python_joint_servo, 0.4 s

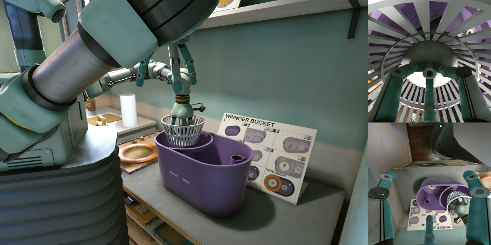R joints 124 31 -76 106 -106 141 121, 361 -129 1280, 0 0 -100, 0 100 0, 142, tips 0 -82 147, 71 41 147, -71 41 147. L joints 105 38 -104 110 -110 98 -13, 464 167 1018, 0 0 -100, 59 -81 -1, 22, tips 0 19 145, 17 -10 145, -16 -9 145. Torso joints 397. Base. Camera 269 -629 1332, 23 93 -29, 97 -25 -1
right.servo_j([2.160, 0.547, -1.332, 1.846, -1.852, 2.454, 2.104])
right.gripper.move(0.142)
right.move_thumb(0.000, -0.082, 0.147)
right.move_index(0.071, 0.041, 0.147)
right.move_middle(-0.071, 0.041, 0.147)
left.servo_j([1.832, 0.655, -1.819, 1.924, -1.928, 1.708, -0.228])
left.gripper.move(0.022)
left.move_thumb(0.000, 0.019, 0.145)
left.move_index(0.017, -0.010, 0.145)
left.move_middle(-0.016, -0.009, 0.145)
torso.move(0.397)
base.move(0.000, 0.000, 0.000)

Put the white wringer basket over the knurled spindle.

left.servo_j([1.807, 0.651, -1.821, 1.929, -1.944, 1.686, -0.207])
left.gripper.move(0.007)
left.move_thumb(0.000, 0.008, 0.140)
left.move_index(0.002, 0.000, 0.137)
left.move_middle(-0.003, 0.000, 0.138)
